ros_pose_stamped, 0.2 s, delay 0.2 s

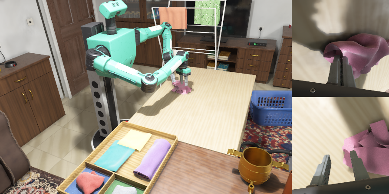R 557 129 877, 10 -5 -99, -88 46 -11, 36. L 421 260 811, 41 -35 -84, 81 -28 51, 2. Base. Camera 1078 -1316 1668, -44 74 -51, 88 48 -7
right_pose: {position: {x: 0.5568, y: 0.1288, z: 0.8771}, orientation: {x: -0.516, y: 0.855, z: -0.045, w: 0.030}}
right_gripper: {position: 0.0364}
left_pose: {position: {x: 0.4213, y: 0.2595, z: 0.8108}, orientation: {x: 0.797, y: 0.535, z: 0.077, w: 0.270}}
left_gripper: {position: 0.0019}
base: {forward: 0.0000, left: 0.0000, turn_left: 0.000}

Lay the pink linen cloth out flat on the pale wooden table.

right_pose: {position: {x: 0.5474, y: 0.1632, z: 0.8454}, orientation: {x: -0.426, y: 0.905, z: -0.008, w: 0.001}}
right_gripper: {position: 0.0324}
left_pose: {position: {x: 0.4212, y: 0.2596, z: 0.8112}, orientation: {x: 0.800, y: 0.529, z: 0.082, w: 0.273}}
left_gripper: {position: 0.0000}
base: {forward: 0.0000, left: 0.0001, turn_left: 0.000}
